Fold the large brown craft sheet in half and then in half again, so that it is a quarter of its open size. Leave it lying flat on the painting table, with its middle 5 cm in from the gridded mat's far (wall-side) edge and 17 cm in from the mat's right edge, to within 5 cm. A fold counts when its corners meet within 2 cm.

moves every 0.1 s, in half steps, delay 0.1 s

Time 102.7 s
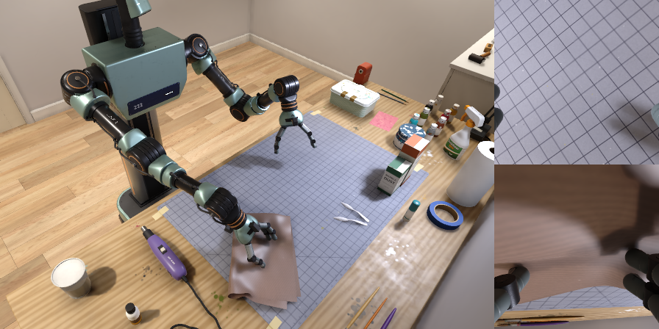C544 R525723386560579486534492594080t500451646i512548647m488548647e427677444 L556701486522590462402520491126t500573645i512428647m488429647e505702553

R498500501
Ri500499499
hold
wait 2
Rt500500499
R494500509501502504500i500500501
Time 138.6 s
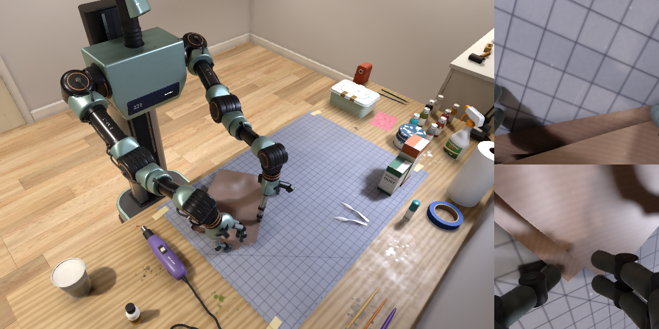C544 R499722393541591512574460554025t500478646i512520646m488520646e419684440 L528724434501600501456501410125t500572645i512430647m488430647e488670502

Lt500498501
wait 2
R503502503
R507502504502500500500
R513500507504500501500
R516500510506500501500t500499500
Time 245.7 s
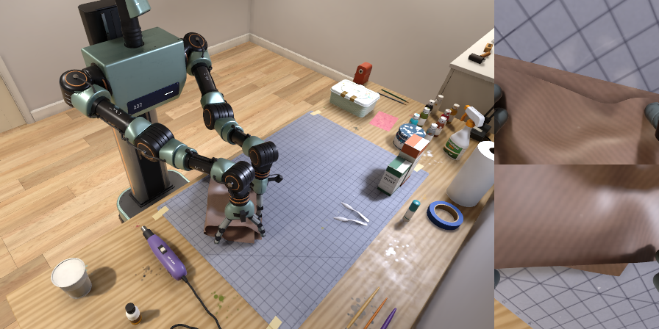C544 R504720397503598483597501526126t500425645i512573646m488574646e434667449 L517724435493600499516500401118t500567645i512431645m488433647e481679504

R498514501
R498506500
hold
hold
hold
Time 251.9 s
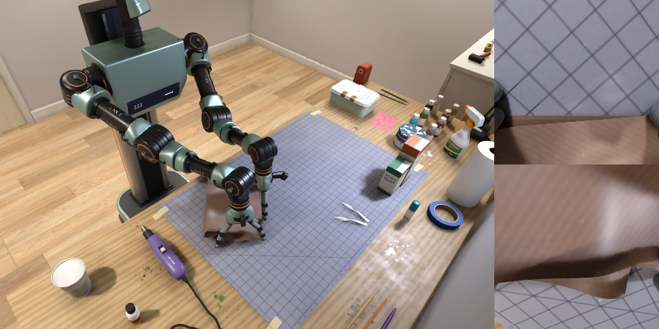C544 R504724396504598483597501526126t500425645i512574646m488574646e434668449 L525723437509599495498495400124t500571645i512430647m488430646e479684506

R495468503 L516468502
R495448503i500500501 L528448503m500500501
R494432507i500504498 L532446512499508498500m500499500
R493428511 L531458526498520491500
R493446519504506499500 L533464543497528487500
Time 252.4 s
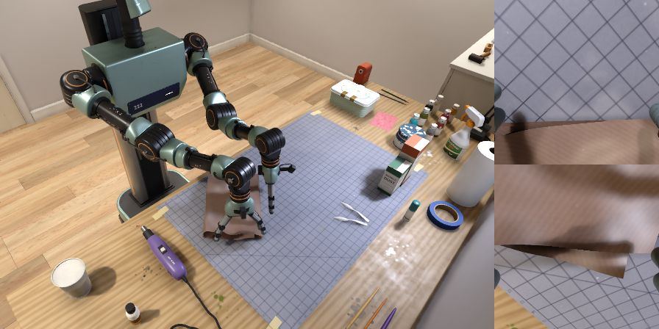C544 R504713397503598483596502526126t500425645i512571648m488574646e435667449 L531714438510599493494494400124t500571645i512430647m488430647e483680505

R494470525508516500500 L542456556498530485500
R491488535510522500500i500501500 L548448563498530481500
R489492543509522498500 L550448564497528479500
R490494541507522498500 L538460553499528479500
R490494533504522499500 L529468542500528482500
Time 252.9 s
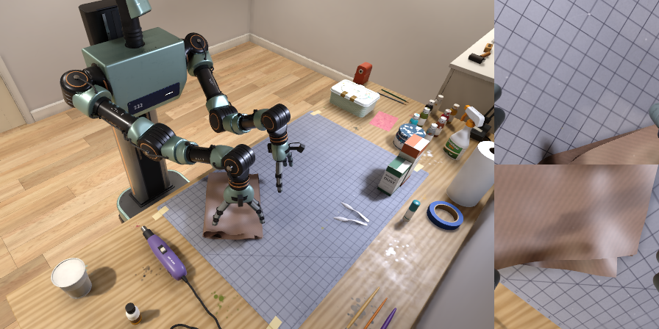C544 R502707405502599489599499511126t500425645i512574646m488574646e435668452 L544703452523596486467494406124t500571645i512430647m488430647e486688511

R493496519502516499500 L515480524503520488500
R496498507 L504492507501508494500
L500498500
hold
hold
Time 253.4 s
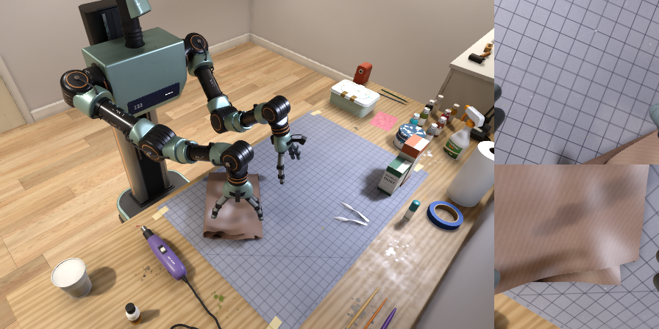C544 R501707408502600490600498502126t500425645i512574647m488574646e435672454 L547700456529594484456498410124t500571645i512430647m488430647e487690514

hold
R498496501
R496496501 L498496500
hold
R495498503
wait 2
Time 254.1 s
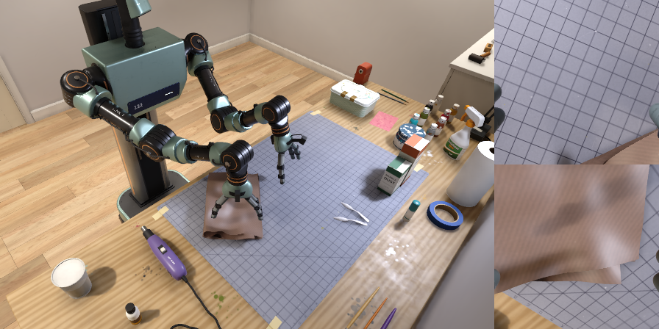C544 R501706408502600490600498502126t500425645i512574647m488574646e435672454 L547699456529594484456498410124t500571645i512430647m488430647e487690514

R485498486505500495500
R472502470510498492500 L498498501
R470510470513498491500
R480518481510500492500
R488522491505500495500
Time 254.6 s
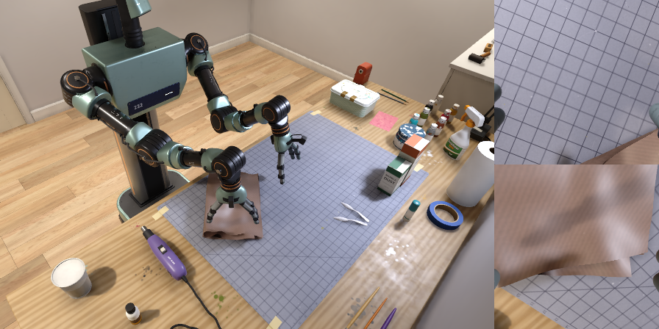C544 R497707404506600496600494503126t500425645i512574647m488574646e432675450 L547699456529594484456498410124t500571645i512430647m488430647e487690514

R494522499
R491520502
R485518502
R481518502
R481518502
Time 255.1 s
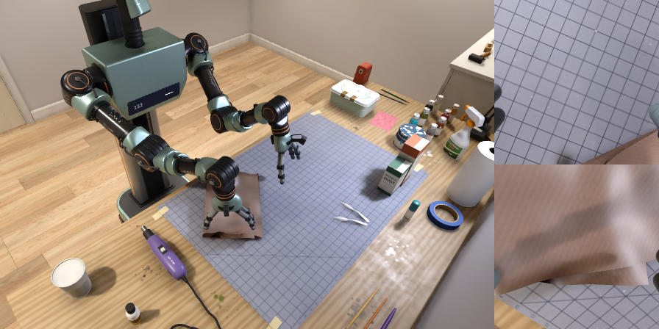C544 R495713403508600499600492503126t500425645i512574647m488574646e429679449 L547699456528594484456498410124t500571645i512430647m488430647e487690514

R487510501
hold
hold
hold
hold
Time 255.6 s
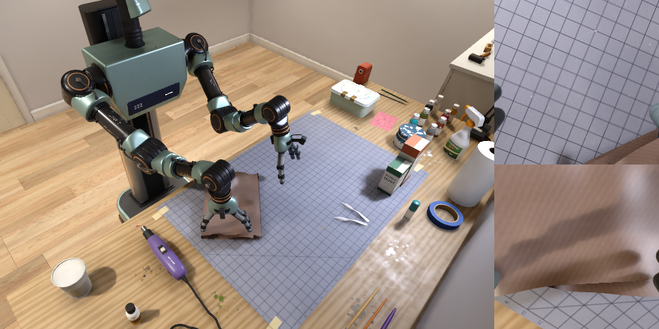C544 R492716403508600499600492502126t500425645i512574647m488574646e428682450 L547699456529594484456498410124t500571645i512430647m488430647e487690514

hold
hold
R500498502
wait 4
R493504502
R487510503
R483516502
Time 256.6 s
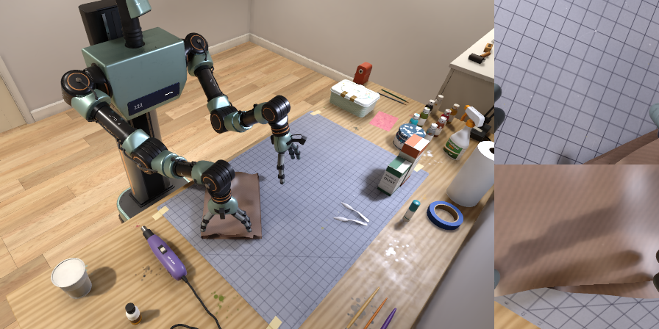C544 R492717403508600499600492503126t500425645i512574647m488574646e428683450 L547699456529594484456498410124t500571645i512430647m488430647e487690514

R484516500
R490510500
hold
R498500501
hold
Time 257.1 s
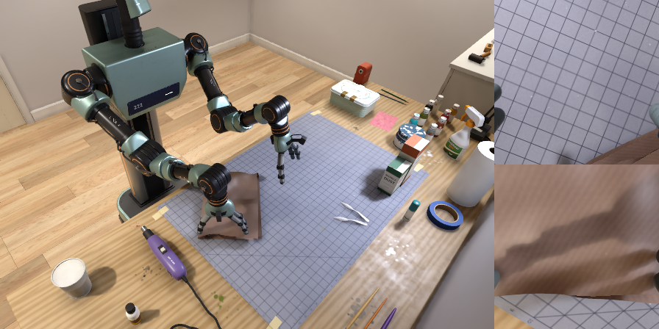C544 R490719403508600499600492503126t500425645i512574647m488574646e426686451 L547699456529594484456498410124t500571645i512430647m488430647e487690514

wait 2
R500504502
R500512502t500500501
R500518502500500502500
R500518502501500506500
R502512500
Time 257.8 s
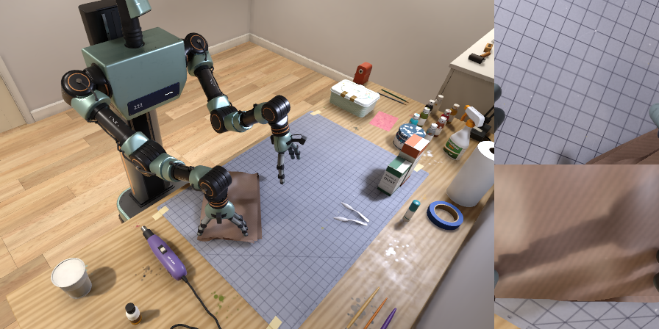C544 R490722403507600499600493502126t500424646i512574647m488574646e426687451 L547699456529594484456498410124t500571645i512430647m488430647e487690514

R500504500500500502500
R498502501
Rt500502500
Rt500502500
hold
Rt500503501
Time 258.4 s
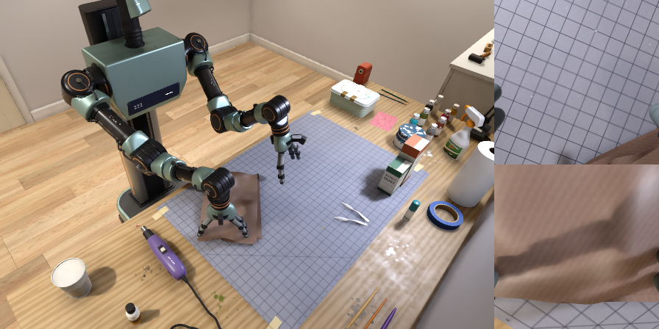C544 R490724403504600499600496502126t500424645i512574647m488574646e426685451 L547699456529594484456498410124t500571645i512430647m488430647e487690514

R500500502
R500504502
R500506502
R500508502
hold
Rt500504502
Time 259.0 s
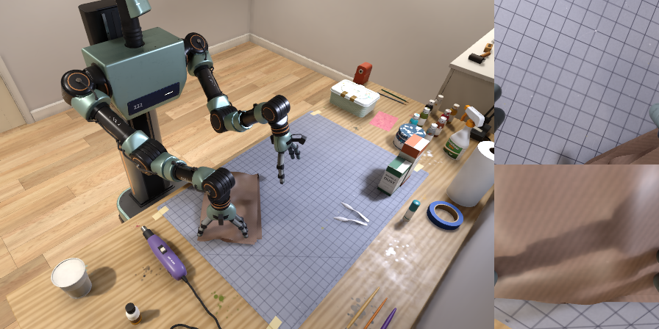C544 R490724403504600498600496502126t500423645i512574647m488574646e426685451 L547699456529594484456498410124t500571645i512430647m488430647e487690514

R498508501t500505502
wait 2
R500506502t500505502 L498496500
R500494502e496494501 L498486500e502486499
R500478502t500506502e496478501 L498470500e502468500
R498458500t500505502e496462499 L500452502e504454499
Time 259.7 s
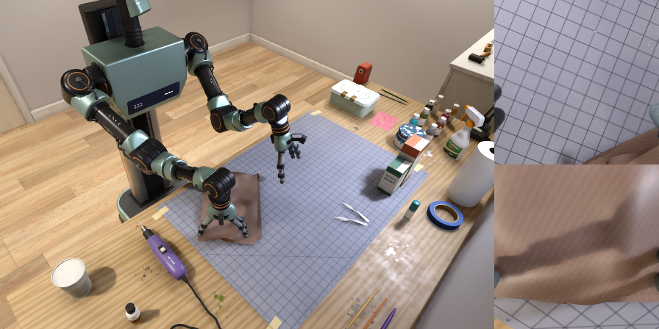C544 R490723403503600499600497503126t500426646i512574647m488574646e427684451 L547698456528595484456498410124t500571645i512430647m488430647e487689514

R498444501t500499500e499454498 L497444503e505448497
R497444503t500497499e501452496 L497444503e505450497
R500452502t500496499e500454498 L498454501e502454499
R500462500e500456498 L500462500e502458500
R498478500e498466500 L500478502e499470504
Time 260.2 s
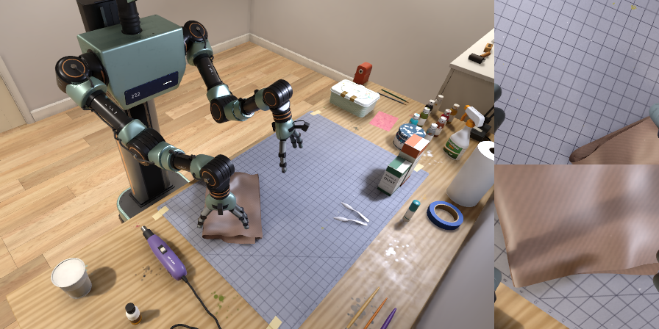C544 R490710403505600499600495503126t500426646i512574647m488574646e426673451 L547684456529594484456498410124t500571645i512430647m488430647e487677514

L498492501
hold
hold
hold
hold
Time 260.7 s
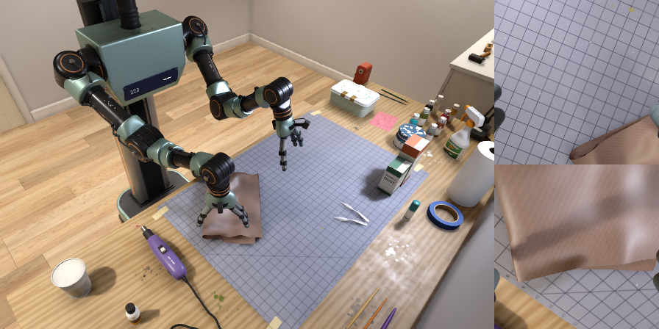C544 R490709403505600499600495502126t500425646i512574647m488574646e426670451 L547683456529594484456498410124t500571645i512430647m488430647e487674514

R510502500499500496500
R523510499498500491500
R523514498 L500498502
R515518498
R504516501500500498500
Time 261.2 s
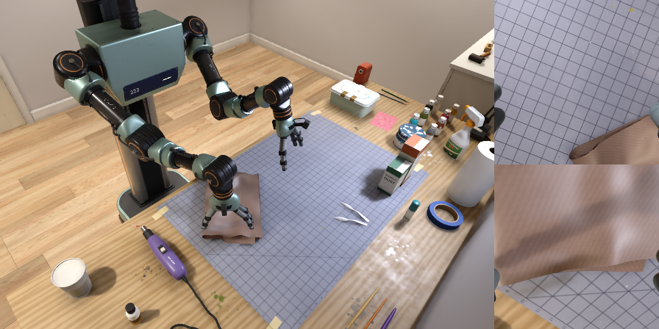C544 R494712402508600498600492503126t500425646i512574647m488574646e427668451 L547683456529594484456498410124t500571645i512430647m488430647e487674514

R497514505
R488514507
R484514508
R481514510
R485514509
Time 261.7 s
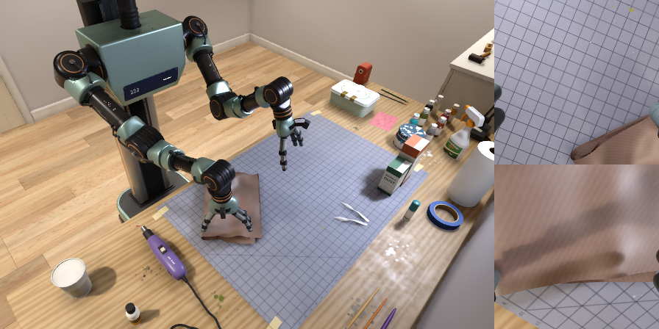C544 R493716403509600498600491502126t500425646i512574647m488574646e425671452 L547683456529594484456498410124t500571645i512430647m488430647e487674514

R491516510
R498516508
R499510506
hold
hold
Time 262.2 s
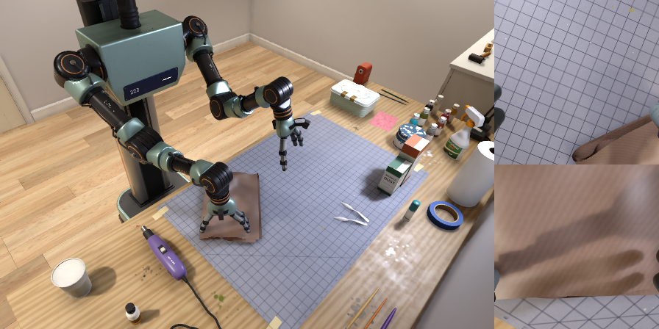C544 R491720405509600498600491502126t500425646i512574647m488574646e424675454 L547683456529594484456498410124t500571645i512430647m488430647e487674514

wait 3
R500498502 L498494501
Re500486498 L498488501e502486499
Re499478498 L498476501e502476500
Re497470497 L498470501e502468500
Re497468497 L498466501e502464500
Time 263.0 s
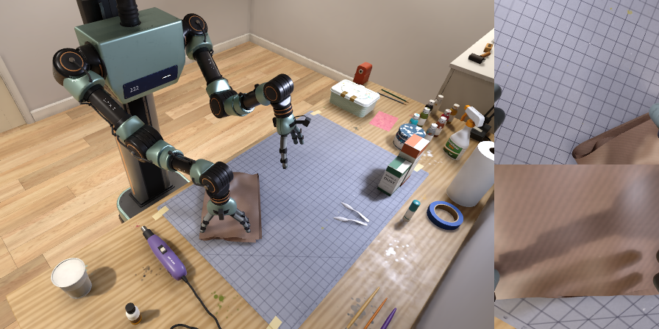C544 R492720405509600498600491502126t500425646i512574647m488574646e424673454 L547680456529594484456498410124t500571645i512430647m488430647e487672514

Re497468497 L498466501e502464500
Re499472498 L498470501e502470499
R498498501e499480496 L500480502e502478499
L500488502
R498498501
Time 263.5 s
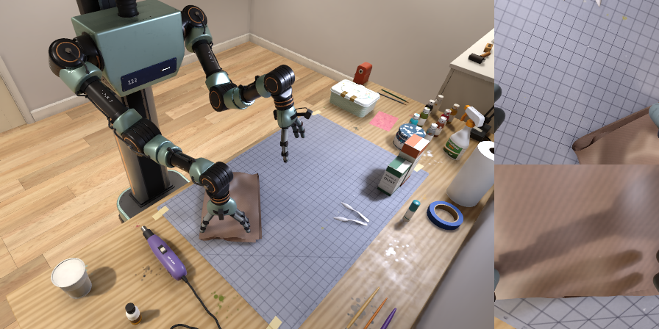C544 R492720405509600498600491502126t500425646i512574647m488574646e423666454 L547673456529594484456498410124t500571645i512430647m488430647e487664514

L498498501
hold
hold
L484502498493494504500
L467510494485490511500
L449520489484488515500
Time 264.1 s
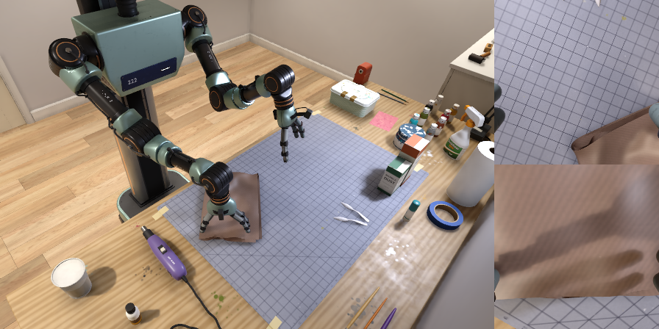C544 R491720405509600498600491502126t500425646i512574647m488574646e423666454 L546673456528595483458496409124t500571645i512430647m488430647e486665514

L440526485485486517500
L436534484486486521500
L440538485487488526500
L446546487488488530500
L451548490493488535500
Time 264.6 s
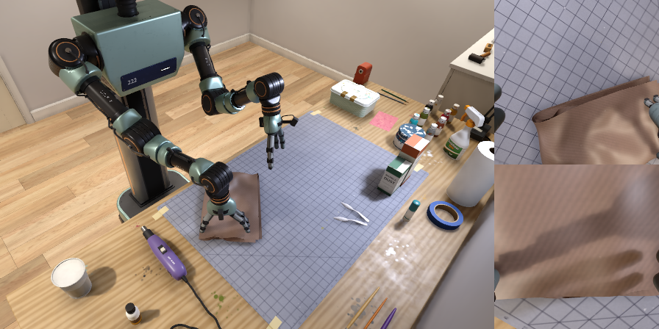C544 R491720405509600498600491502126t500425646i512574647m488574646e423666454 L531681452514595473471477407124t500571645i512430647m488430647e478671516

L453554490499488539500
L459554492503490536500
L469548492507492529500
L479538495509494521500
L486532499510494519500
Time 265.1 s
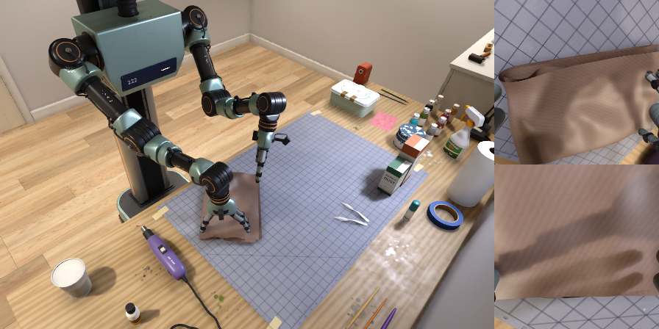C544 R492720405509600498600491502126t500425646i512574647m488574646e423666454 L519696449487595473489472405124t500571645i512430647m488430647e479674519

L488528499510494517500
L490524500508494516500
L494518501508496516500
L496514501508496518500
L496512499508496516500
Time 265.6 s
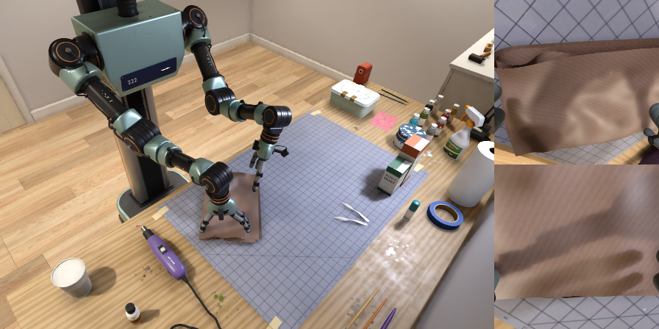C544 R491720405509600498600491502126t500425646i512574647m488574646e423666454 L516703448473594481498479402124t500571645i512430647m488430647e483672518

L498508500506496510500
L498502501
hold
hold
R498504501 L497500495498500501500
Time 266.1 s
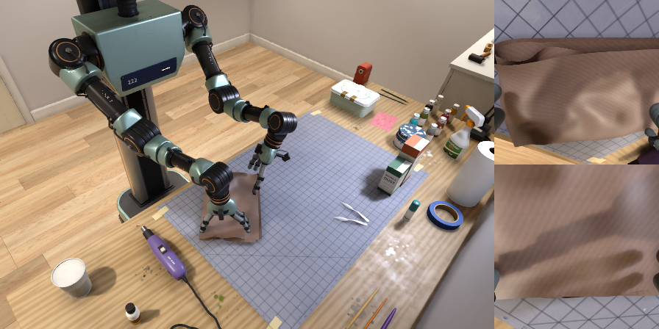C544 R491720405509600498600491502126t500425646i512574647m488574646e423666454 L516705448466593484502484401124t500571645i512430647m488430647e486669518

R498508501 L497506489
R498510501 L498508491
R498510501 L499508498
R498506501 L500506502
R498502501 L499504504
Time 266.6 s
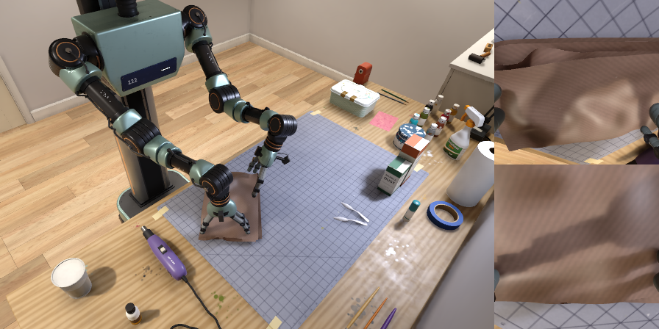C544 R491722405509600498600491502126t500425646i512574647m488574646e423666454 L515707446465592483502483402124t500571645i512430647m488430647e486668517

hold
L498500501
hold
Rt500501499
hold
R498502501
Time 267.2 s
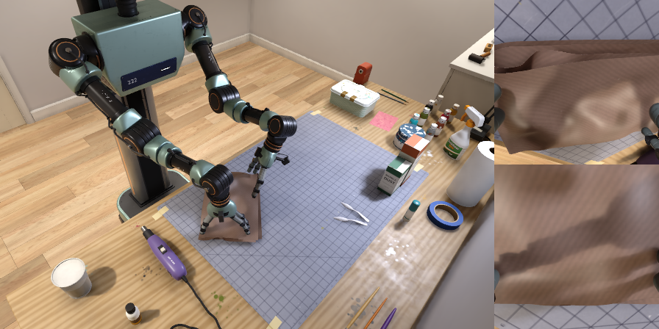C544 R491723405509600498600492502126t500425646i512574647m488574646e423666454 L515708447465592483502483402124t500571645i512430647m488430647e486669517

R498502501
R498502501t500501501
R498504501
hold
Rt500501501
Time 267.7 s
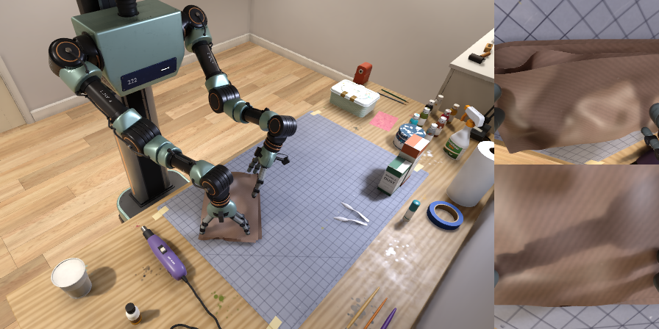C544 R491723405508600498600492502126t500424645i512574647m488574646e423666454 L515708447465592483502483402124t500571645i512430647m488430647e486669517

Rt500501501
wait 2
L499504506
L500512510
L499518514
Rt500501501 L499518514
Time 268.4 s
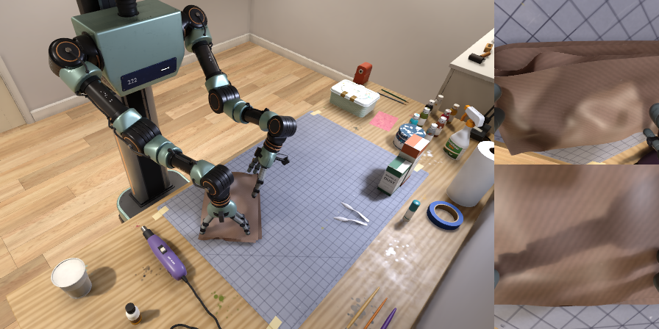C544 R491723405508600498600492502126t500425645i512574647m488574646e423666454 L515709448465592483502483402124t500571645i512430647m488430647e486670518

L499522514
Rt500502501 L499522512
L498520510
L498514508
L499508504
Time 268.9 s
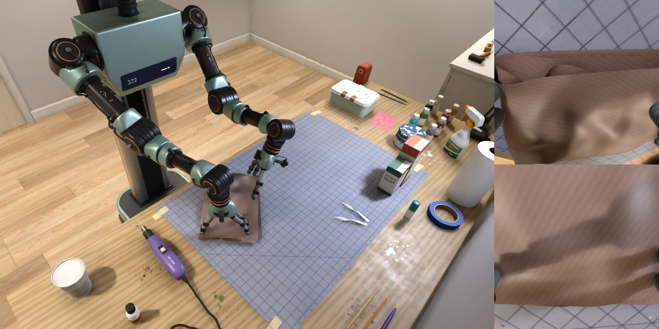C544 R491723405508600498600492502126t500425646i512574647m488574646e423666454 L515715451465592483502482402124t500571645i512430647m488430647e485673521

hold
hold
Rt500501500
hold
hold
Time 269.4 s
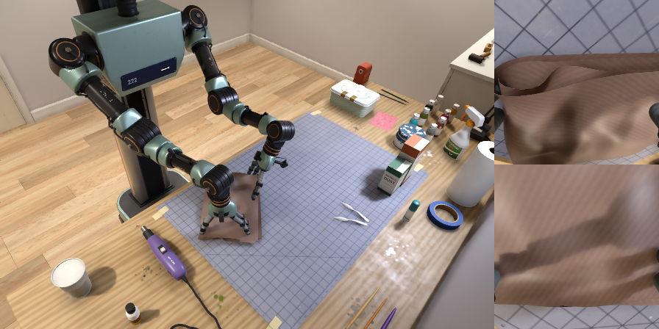C544 R491723405508600498600492502126t500425646i512574647m488574646e423666454 L515716451465592483502483402124t500571645i512430646m488430647e485673521

hold
hold
L499484504
L498470508
R498500501 L499458504
R498496501 L497452495
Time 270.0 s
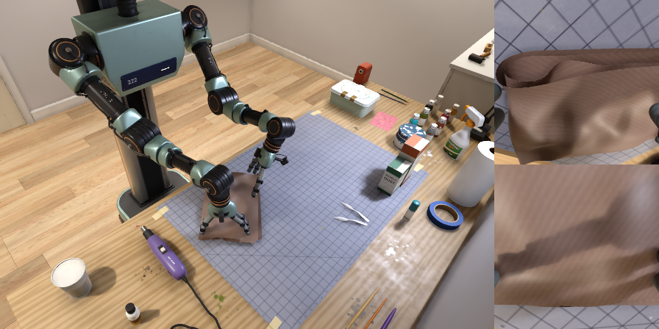C544 R491723405508600498600492502126t500425645i512574647m488574646e423666454 L516712452465592483502482402124t500571645i512430646m488430647e485673522

R498492500 L497456479
R498490500 L498468467
R498490501 L498484458
R497492503t500499500 L496496458
R500494502 L497502472
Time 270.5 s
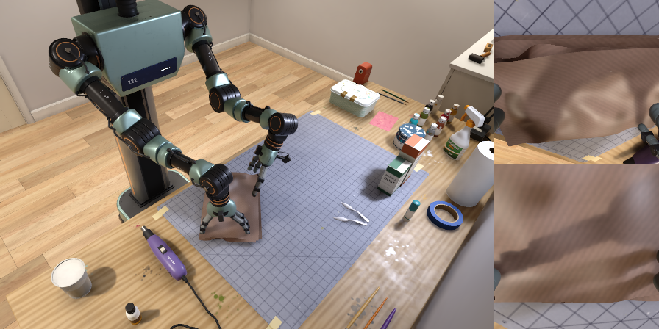C544 R491721404509600498600491502126t500426646i512574647m488574646e423666454 L515705444465592483502483402124t500571645i512430646m488430647e487667516

hold
hold
R497496503
hold
R498498501
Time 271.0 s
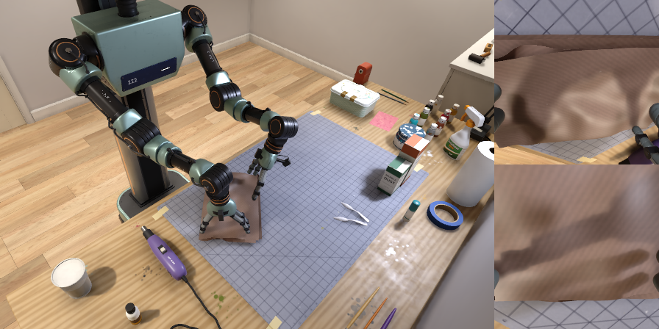C544 R491721405509600498600491502126t500424645i512574647m488574646e423666454 L515705442465592483502483402124t500571645i512430646m488430647e487664514

L498500501
L497510503
L495522505500502498500
L496528507
L496526507
L499524512
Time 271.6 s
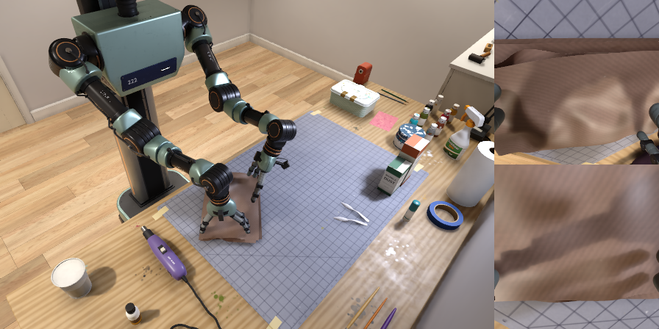C544 R491721405509600498600491502126t500424645i512574647m488574646e423666454 L515709442466593483501483402124t500571645i512430646m488430647e486665515

L499522514
L498520516
L498518516
L499510512
hold
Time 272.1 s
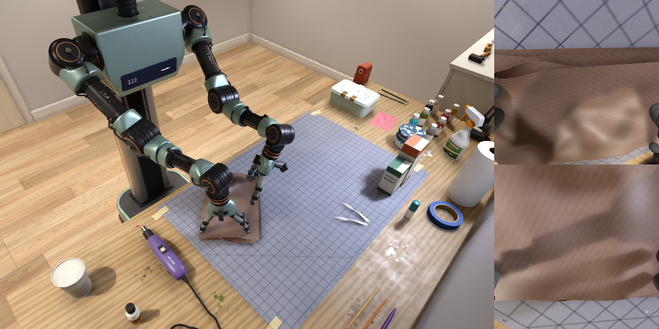C544 R491721405509600498600491502126t500424645i512574647m488574646e423666454 L515715445466593483501483401124t500571645i512430647m488430647e485669517

hold
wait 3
L501504506
L503510513
L504512516
L503510513
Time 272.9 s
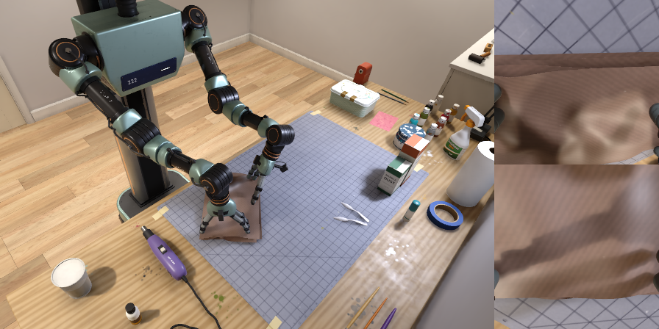C544 R491721404509600498600491502126t500424645i512574647m488574646e423666454 L515717447466593484501483401124t500571645i512430647m488430647e485670519

hold
L499502504
hold
hold
Li500502501
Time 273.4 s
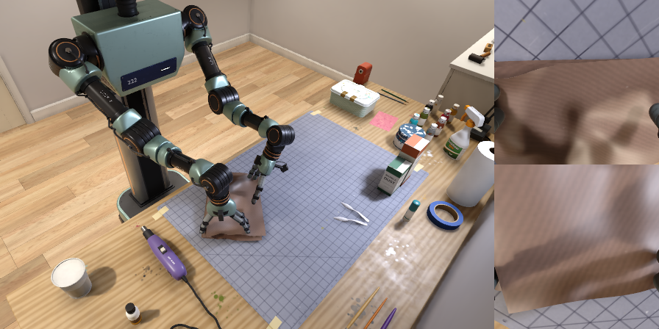C544 R491721405509600498600491502126t500424645i512574647m488574646e423666454 L516719449466593484501483401125t500571645i512429646m488430647e485671520

hold
hold
Li500503501
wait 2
R500502502501500506500
R501506504501500515500
R503506505500500516500
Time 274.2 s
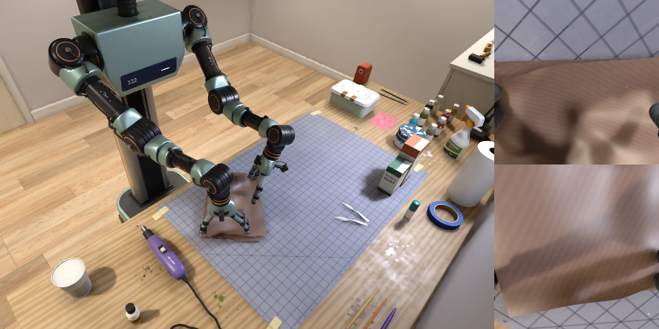C544 R491722405506600499600494502126t500424645i512574647m488574646e423665454 L516719449466593484501483401124t500571645i512430647m488430647e485671520

R501506504501502515500
R497504503
R497502503501500502500
R497502503
hold
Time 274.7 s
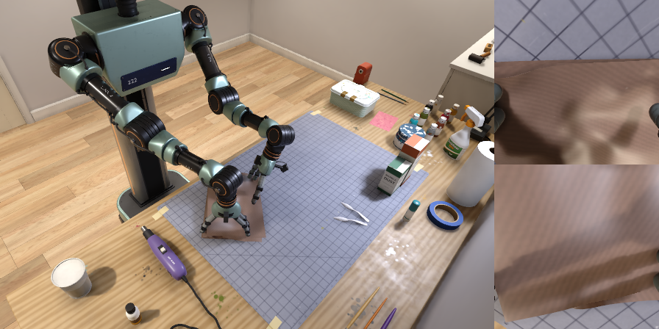C544 R492723405497600500600503502126t500424645i512574647m488574646e428657451 L516719449466593484501483401124t500571645i512431647m488430647e485671520

Li500501500
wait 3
R495498503
R493498502
Li500500499
Li500499500
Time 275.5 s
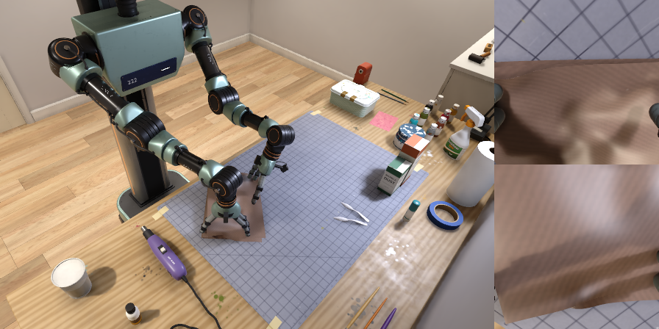C544 R492724405498600500600502502126t500424645i512574647m488574646e427657451 L516719449466593484501483401123t500571645i512431647m488430647e485671520

hold
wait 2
R497502503
R497508503
R498512501
R495512503
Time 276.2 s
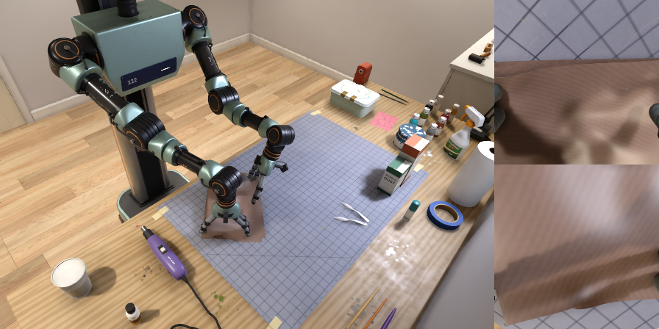C544 R492724405498600499600502502126t500424645i512574646m488574646e427657451 L516719449466593484501483401124t500571645i512430647m488430647e485671520

R495512503m500500501
R495512503t500501500m500499501
Ri500498501
R493512504
Rm500498501
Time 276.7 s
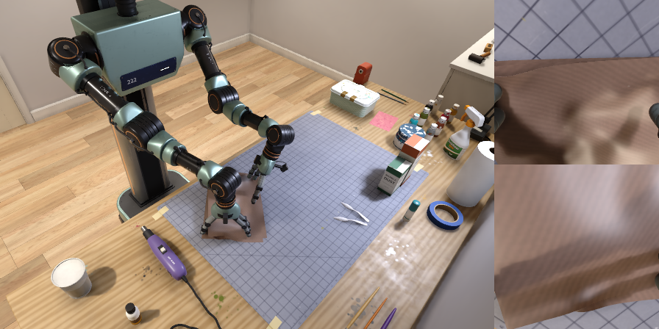C544 R492724405500600499600500502126t500424645i512575646m488575646e427657450 L516719449466593484501483401124t500571645i512430647m488430647e485671520

hold
Ri500497502 Li500499499
Rm500497502 L501500504
Rt500502501i500496502 L501500511
Rm500497501 L502502517
L500504516
L500504516i500499500
